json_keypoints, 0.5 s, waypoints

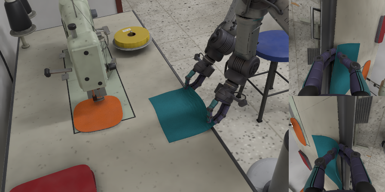R 384 101 18, 45 45 -77, -54 -55 -64, 0, tips 0 -4 98, 8 8 100, -8 7 99. L 269 216 20, 27 61 -74, 54 55 64, 0, tips 0 5 98, 8 -6 99, -8 -7 99. Camera 109 777 594, 42 -64 -64, -87 -48 -10
{"right": {"points": [329.5, 46.8, 110.4, 389.2, 106.7, 24.6, 378.4, 95.5, 11.7], "thumb": [0.0, -4.0, 98.5], "index": [7.6, 7.6, 99.6], "middle": [-7.6, 7.3, 99.5]}, "left": {"points": [237.6, 142.7, 109.2, 274.9, 221.7, 26.3, 263.9, 210.7, 13.3], "thumb": [0.0, 5.0, 97.9], "index": [7.6, -6.0, 99.0], "middle": [-7.6, -7.1, 98.6]}}

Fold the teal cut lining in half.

{"right": {"points": [329.5, 46.8, 118.4, 389.2, 106.6, 32.6, 378.4, 95.6, 19.8], "thumb": [0.0, 13.6, 88.7], "index": [7.6, -10.3, 91.7], "middle": [-7.6, -8.0, 91.9]}, "left": {"points": [237.7, 143.3, 117.7, 274.9, 221.7, 34.1, 263.9, 210.8, 21.5], "thumb": [0.0, -10.6, 89.5], "index": [7.6, 9.5, 92.2], "middle": [-7.6, 7.4, 92.6]}}
